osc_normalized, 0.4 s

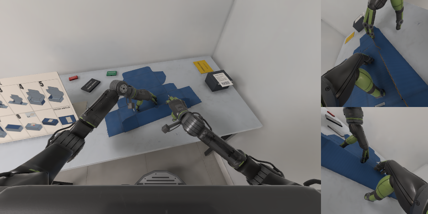R 456 -57 856, 35 11 -93, 88 29 37, 85, tips 15 -1 124, 21 97 125, 4 102 125, -12 96 121, -27 97 106. L 517 82 817, 1 -2 -100, -42 91 -2, 96, tips 16 8 122, 21 -106 124, 4 -105 126, -13 -107 122, -28 -105 102. Base. Head 0 55. Camera 94 0 1417, 57 0 -82, 0 -100 0

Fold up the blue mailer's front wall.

[-0.065, 0.018, 0.021, -0.019, 0.038, 0.124, -0.42, 0.001, 0.105, 0.002, -0.002, 0.056, 0.002, -0.001, 0.071, 0.003, 0.000, -0.105, 0.000, -0.001, -0.099, 0.016, -0.004, 0.000, 0.116, 0.000, 0.000, 0.000, -1.00, -0.005, 0.026, 0.001, 0.000, 0.000, 0.000, 0.000, -0.025, -0.007, 0.000, 0.000, 0.000, 0.000, 0.000, 0.000, 0.000, 0.000, 0.000, 0.000, 0.000]
